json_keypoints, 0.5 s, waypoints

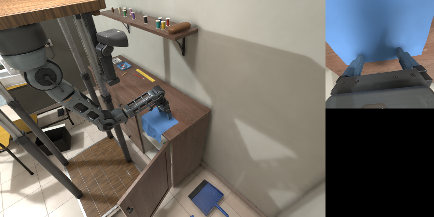R 357 544 815, 0 20 -98, -100 -1 0, 94. Camera 1035 10 1650, -59 45 -67, 64 76 -5
{"arm": {"points": [357.5, 519.7, 933.1, 414.2, 544.1, 815.5, 300.5, 543.4, 815.5]}}

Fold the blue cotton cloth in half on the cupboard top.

{"arm": {"points": [355.4, 606.6, 929.8, 412.4, 631.6, 812.5, 298.7, 631.0, 812.2]}}
